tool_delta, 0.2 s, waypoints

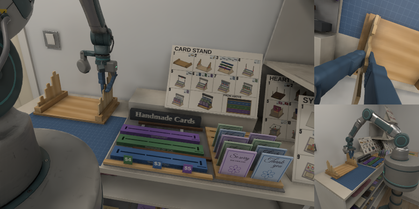R -227 350 807, 0 100 0, -99 0 13, 5. Base. Camera 478, 4 45 89, 100 -8 0

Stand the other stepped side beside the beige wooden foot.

R499500504500500500495 B500500500
